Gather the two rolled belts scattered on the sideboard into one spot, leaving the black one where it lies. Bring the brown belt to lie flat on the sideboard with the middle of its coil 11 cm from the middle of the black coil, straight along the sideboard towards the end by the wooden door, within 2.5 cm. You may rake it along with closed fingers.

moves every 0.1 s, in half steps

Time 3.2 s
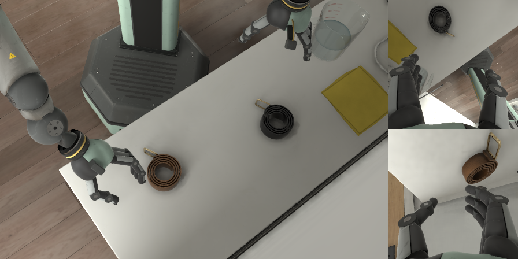C567 R477745319561574471566473570054t500459645i523531646m500531646r477531646e398660402 L561712396500600500401500513126t500576645i523426647m500426647r477426647e608619448

Rt500505500i500495500m500495500r500495500
Rt500505500i500495500m500495500r500495500
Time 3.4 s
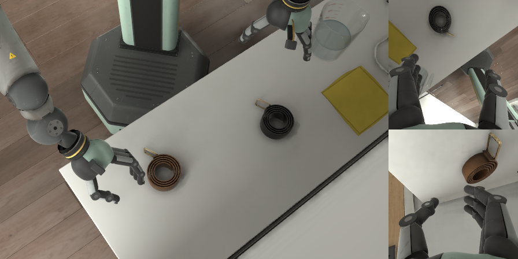C567 R477745319561574471566473570049t500462645i523529646m500529646r477529646e398660402 L561712396500600500401500513126t500576645i523426647m500426647r477426647e608619448

Rt500505500i500495500m500495500r500495500
Rt500505500i500495500m500495500r500495500
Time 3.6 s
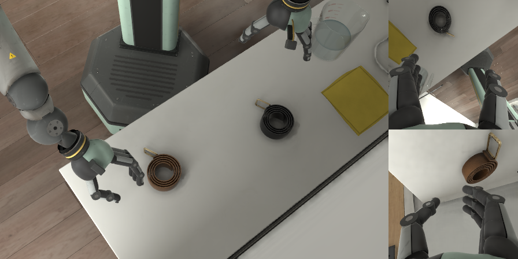C567 R477745319561574471566473570044t500464645i523526646m500526646r477526646e398660402 L561712396500600500401500513126t500576645i523426647m500426647r477426647e608619448

Rt500505500i500495500m500495500r500495500
Rt500505500i500495500m500495500r500495500
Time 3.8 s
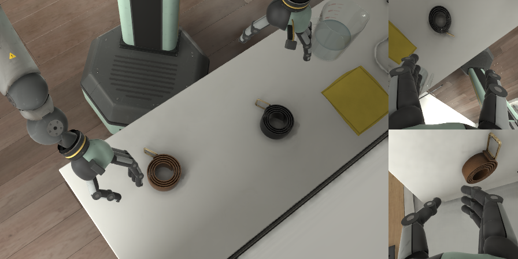C567 R477745319561574471566473570038t500467645i523523646m500523646r477523646e398660402 L561712396500600500401500513126t500576645i523426647m500426647r477426647e608619448

Rt500506500i500495500m500495500r500495500
Rt500506500i500495500m500495500r500495500
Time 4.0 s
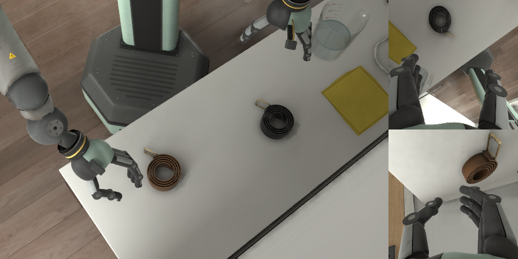C567 R477745319561574471566473570033t500470645i523520646m500520646r477520646e398660402 L561712396500600500401500513126t500576645i523426647m500426647r477426647e608619448

Rt500506500i500495500m500495500r500495500
Rt500506500i500495500m500495500r500495500
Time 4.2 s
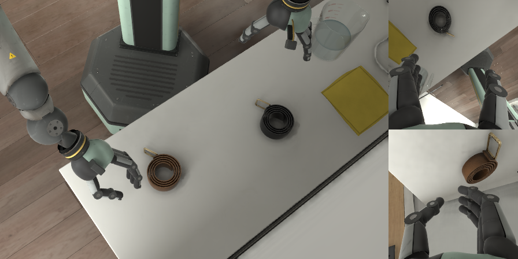C567 R477745319561574471566473570027t500473645i523517646m500517646r477517646e398660402 L561712396500600500401500513126t500576645i523426647m500426647r477426647e608619448

Rt500506500i500495500m500495500r500495500
Rt500506500i500495500m500495500r500495500
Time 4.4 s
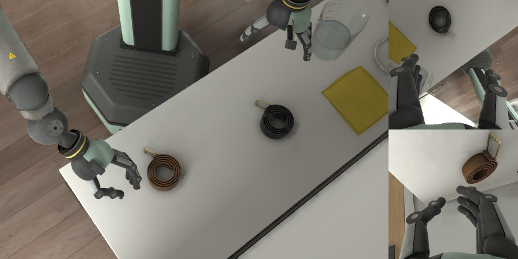C567 R477745319561574471566473570021t500476645i523515647m500515647r477515647e398660402 L561712396500600500401500513126t500576645i523426647m500426647r477426647e608619448

Rt500506500i500495500m500495500r500495500
Rt500506500
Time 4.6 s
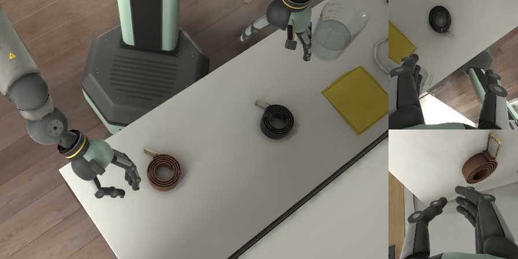C567 R477745319561574471566473570015t500479645i523512647m500512647r477512647e398660402 L561712396500600500401500513126t500576645i523426647m500426647r477426647e608619448

Rt500506500
R503510503t500506500
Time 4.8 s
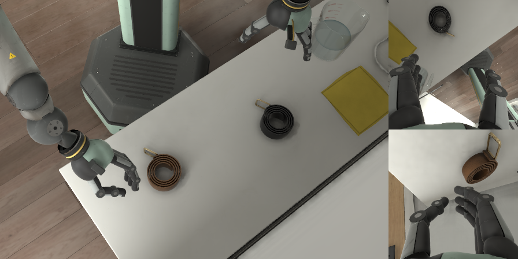C567 R477745319561574471566473570010t500482645i523511646m500511646r477511646e398660402 L561712396500600500401500513126t500576645i523426647m500426647r477426647e608619448

R506530503t500506500
R511546503500496500500t500504499i500498500m500498500r500498500
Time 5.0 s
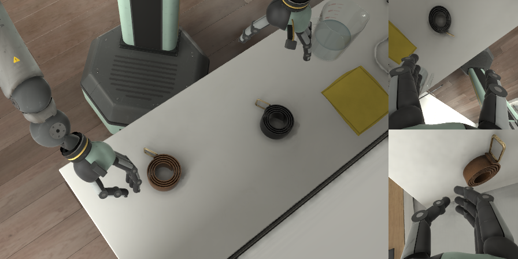C567 R478749319561574472566473571007t500486645i523510646m500510646r477510646e399662402 L561712396500600500401500513126t500576645i523426647m500426647r477426647e608619448

R514552503500494500500t500511495i500494498m500494498r500494498
R518548505t500502499i500499500m500499500r500499500
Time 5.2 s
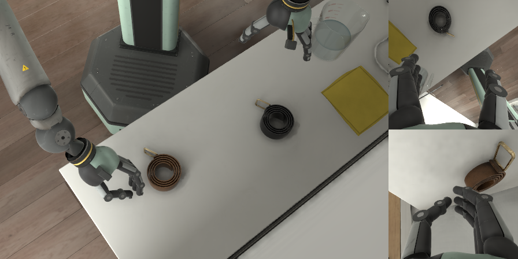C567 R480755319562574473564473572000t500490643i523507646m500507646r477508646e404667402 L561712396500600500401500513126t500576645i523426647m500426647r477426647e608619448

R524536508499498499500i500501500m500501500r500501500
R526522511t500498502i500503501m500503501r500503501
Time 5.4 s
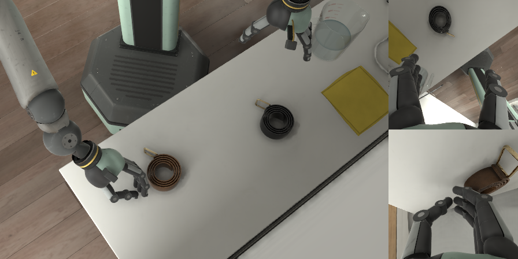C567 R483759319562574474563473573001t500489644i523508646m500509646r477508646e407670402 L561712396500600500401500513126t500576645i523426647m500426647r477426647e608619448

R526508514
R530498516
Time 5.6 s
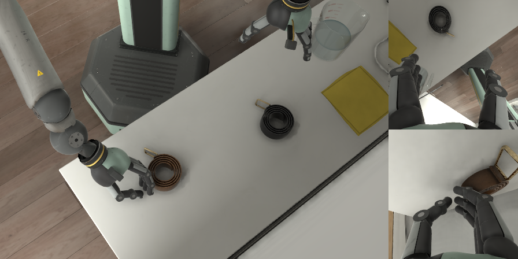C567 R486760321562574473563473573003t500489645i523509646m500510646r477510646e409671402 L561712396500600500401500513126t500576645i523426647m500426647r477426647e608619448

R536498519
R544498522
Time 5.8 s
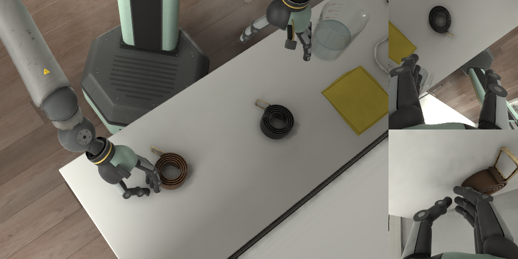C567 R490760322562574473563473572004t500489645i523509646m500510646r477510646e410671402 L561712396500600500401500513126t500576645i523426647m500426647r477426647e608619448

R556498525
R563496527
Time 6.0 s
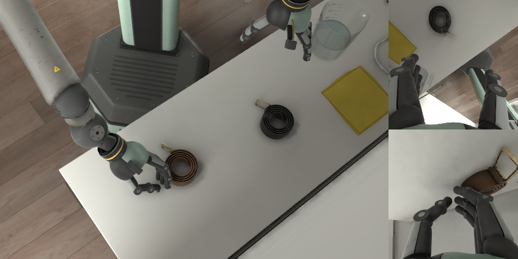C567 R497760325562574473563473573004t500489645i523510646m500510646r477510646e413672402 L561712396500600500401500513126t500576645i523426647m500426647r477426647e608619448

R561496525
R563496527
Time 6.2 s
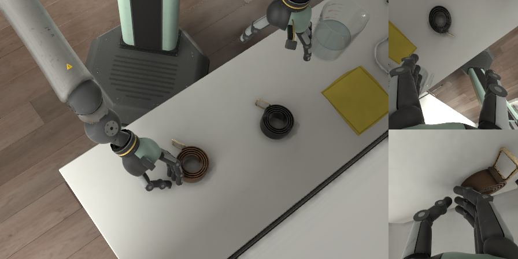C567 R504759327562574473563473573004t500489645i523510646m500510647r477510646e416672402 L561712396500600500401500513126t500576645i523426647m500426647r477426647e608619448

R561498528e545500502
R560498527
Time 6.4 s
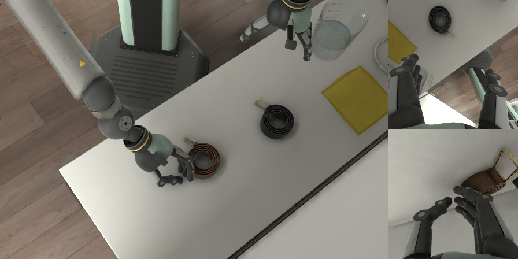C567 R511759330562574473563473573004t500489645i523510646m500510646r477510646e420672403 L561712396500600500401500513126t500576645i523426647m500426647r477426647e608619448

R563498527
R561500528
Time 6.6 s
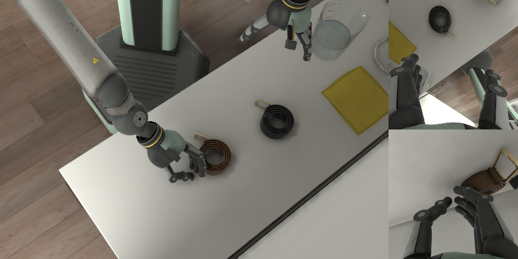C567 R518760333562574474563473573004t500489645i523510646m500510647r477510646e425672403 L561712396500600500401500513126t500576645i523426647m500426647r477426647e608619448

R561498528
R563496527
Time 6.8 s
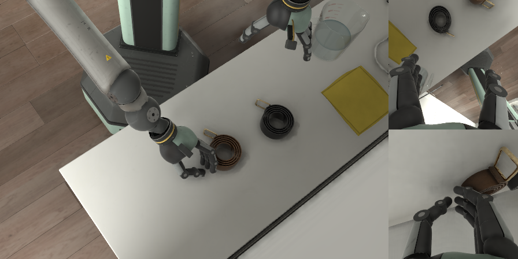C567 R524760336562574473563473573004t500489645i523510646m500510647r477510646e429673404 L561712396500600500401500513126t500576645i523426647m500426647r477426647e608619448

R561496528
R557496527
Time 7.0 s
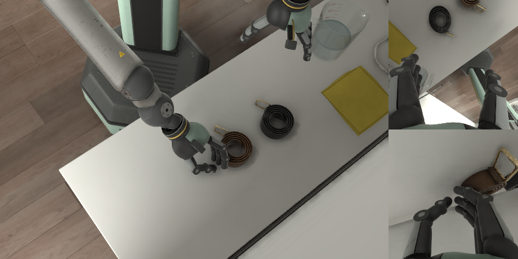C567 R531760339562574474563473573004t500489645i523510646m500510647r477510646e434674406 L561712396500600500401500513126t500576645i523426647m500426647r477426647e608619448

R549496523
R533496516
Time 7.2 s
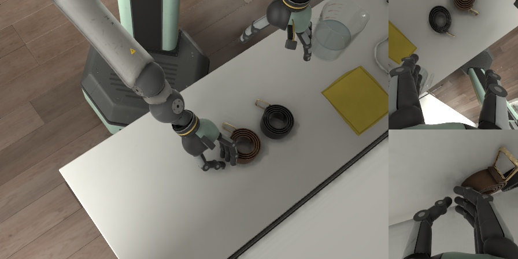C567 R536759341562574473563473573004t500489645i523510646m500510647r477510646e439674407 L561712396500600500401500513126t500576645i523426647m500426647r477426647e608619448

R512498508
hold
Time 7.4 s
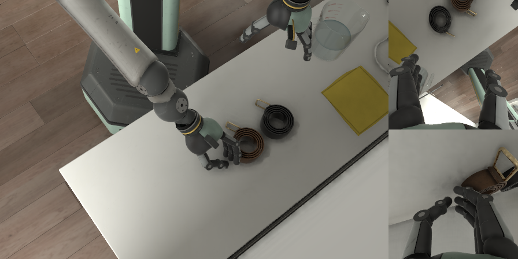C567 R537760341562574473563473573004t500489645i523510646m500510647r477510646e441674408 L561712396500600500401500513126t500576645i523426647m500426647r477426647e608619448

hold
hold
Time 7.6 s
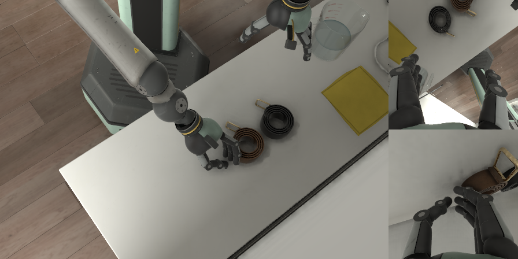C567 R537760341562574473563473573004t500489645i523510646m500510647r477510646e441675408 L561712396500600500401500513126t500576645i523426647m500426647r477426647e608619448

R498496504
R497494503t500498500i500502500m500502500r500502500
R483488496t500494500i500506500m500506500r500506500
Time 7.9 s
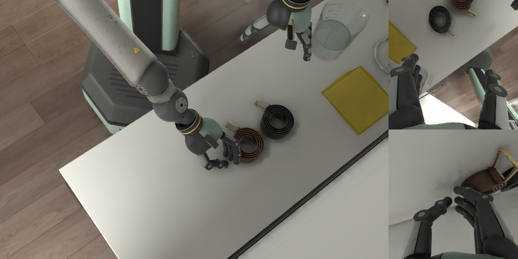C567 R537759341562574473563473573004t500488645i523510647m500510647r477510647e440674407 L561712396500600500401500513126t500576645i523426647m500426647r477426647e608619448

R468480491t500491500i500509500m500509500r500509500
R451466485t500489500i500511500m500511500r500511500
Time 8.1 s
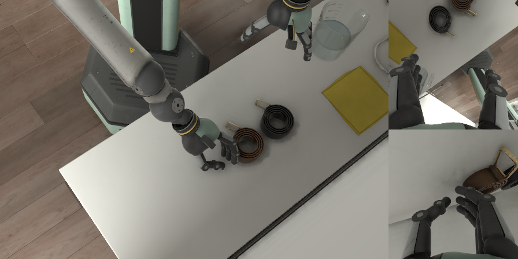C567 R534758339562574473563473572012t500485645i523514646m500514646r477514646e437673406 L561712396500600500401500513126t500576645i523426647m500426647r477426647e608619448

R444452481t500488500i500512500m500512500r500512500
R446436482t500487500i500512500m500512500r500512500
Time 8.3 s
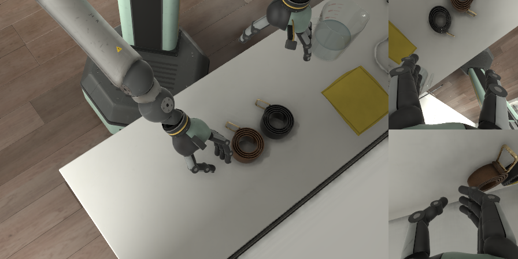C567 R528753337562574473563473572025t500478645i523521646m500521647r477521646e430669404 L561712396500600500401500513126t500576645i523426647m500426647r477426647e608619448

R454428488t500487500i500512500m500512500r500512500e454446482
R464424490t500487500i500512500m500512500r500512500
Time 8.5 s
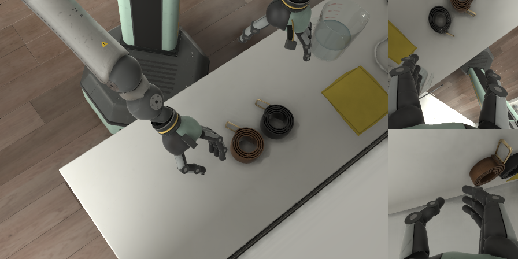C567 R523745335562573473563473572039t500471645i523528647m500528647r477528647e424664401 L560712396500600500401500513126t500576645i523426647m500426647r477426647e608619448

R472426493t500487500i500512500m500512500r500512500
R479440495t500487500i500512500m500512500r500512500
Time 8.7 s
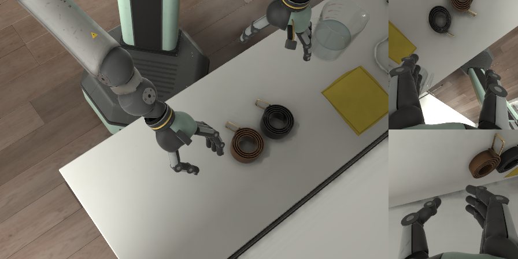C567 R520737334562573473563473572053t500464645i523535647m500535647r477535647e420658400 L561712396500600500401500513126t500576645i523426647m500426647r477426647e608619448

R485458498t500487500i500512500m500512500r500512500
R492478500t500487500i500512500m500512500r500512500
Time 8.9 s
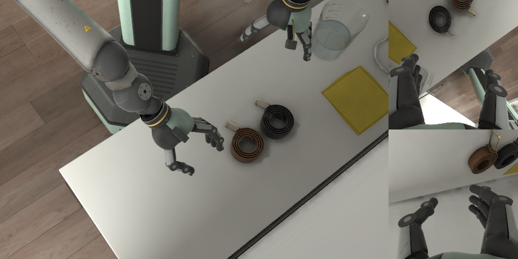C567 R519733334562574473563473572067t500457645i523542647m500542647r477542647e418655400 L561712396500600500401500513126t500576645i523426647m500426647r477426647e608619448

R497492503t500487500i500512500m500512500r500512500
Rt500487500i500512500m500512500r500512500
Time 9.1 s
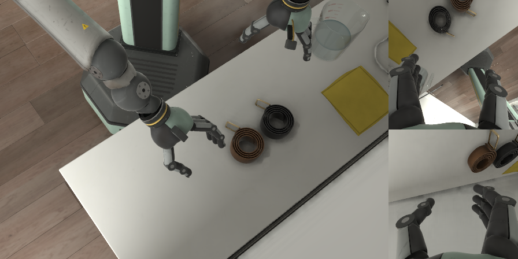C567 R518732333562574473563473572081t500450645i523549647m500549647r477549647e418655400 L561712396500600500401500513126t500576645i523426647m500426647r477426647e608619448

Rt500487500i500512500m500512500r500512500
Rt500487500i500512500m500512500r500512500
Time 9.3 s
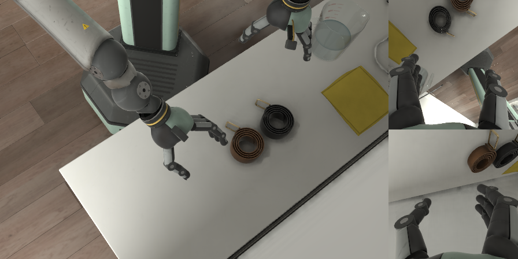C567 R518732334562574473563473572095t500443645i523556647m500556647r477556647e418655400 L561712396500600500401500513126t500576645i523426647m500426647r477426647e608619448

Rt500487500i500512500m500512500r500512500
R496498504t500490500i500512500m500512500r500512500
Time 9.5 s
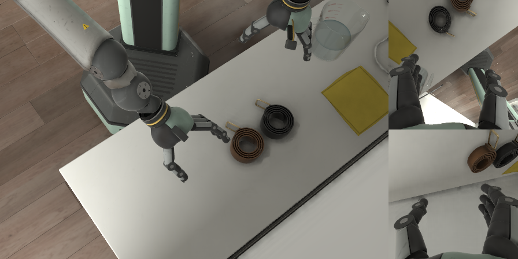C567 R518732334562574473563473573110t500436646i523563647m500563647r477563647e418655400 L561712396500600500401500513126t500576645i523426647m500426647r477426647e608619448

R496496504t500489500i500511500m500510500r500510500
Rr500507500
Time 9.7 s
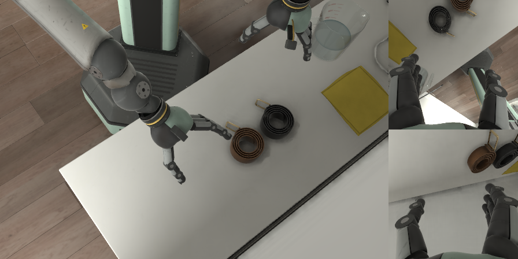C567 R518732334562574473563473573124t500430646i523571647m500571647r477571647e417655400 L561712396500600500401500513126t500576645i523426647m500426647r477426647e608619448

Rm500503500r500503500
Rt500498499
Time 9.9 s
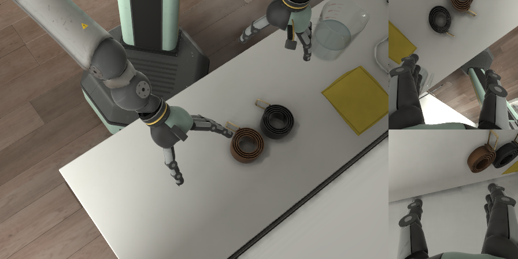C567 R518732334562574473563473573126t500425646i523574647m500574647r477574647e417655400 L561712396500600500401500513126t500576645i523426647m500426647r477426647e608619448

hold
hold
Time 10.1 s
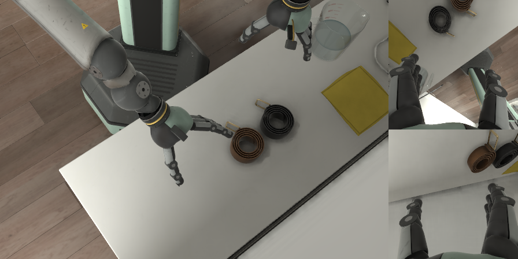C567 R518732334562574473563473573126t500425645i523574647m500574647r477574647e417655400 L561712396500600500401500513126t500576645i523426647m500426647r477426647e608619448

hold
R498498504t500499500
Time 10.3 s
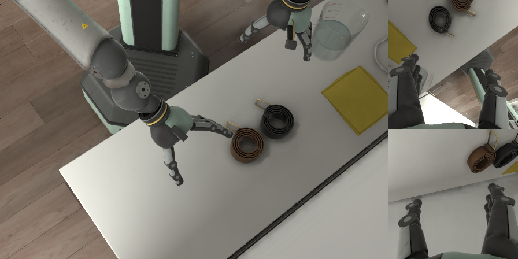C567 R518732334562574473563473573126t500425645i523574647m500574647r477574647e417655400 L561712396500600500401500513126t500576645i523426647m500426647r477426647e608619448

hold
hold
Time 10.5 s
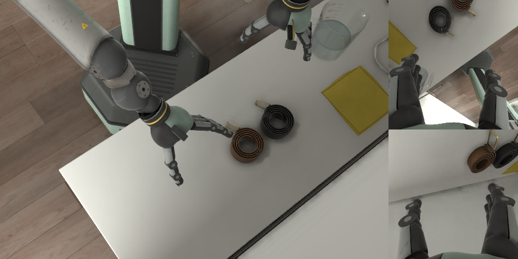C567 R518732334562574473563473573126t500424645i523574647m500574647r477574647e417655400 L561712396500600500401500513126t500576645i523426647m500426647r477426647e608619448

hold
hold
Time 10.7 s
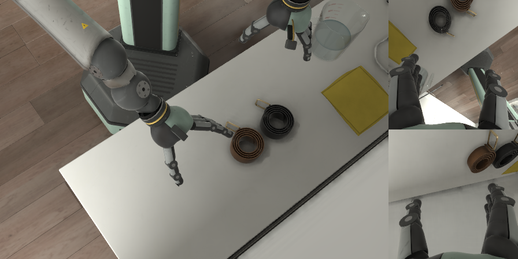C567 R518732334562574473563473573126t500424645i523574647m500574647r477574647e417655400 L561712396500600500401500513126t500576645i523426647m500426647r477426647e608619448

hold
